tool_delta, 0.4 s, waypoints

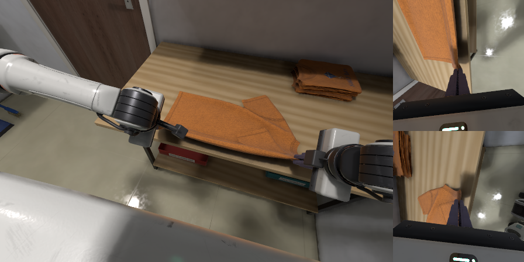R 289 429 206, 14 87 47, -25 49 -84, 3. L -135 431 332, -12 84 52, -25 48 -84, 3. Base. Head 14 54. Camera 1286, 0 81 58, 100 0 0

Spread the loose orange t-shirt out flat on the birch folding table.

R502535522504500500497 L507536519504501498497 E499500
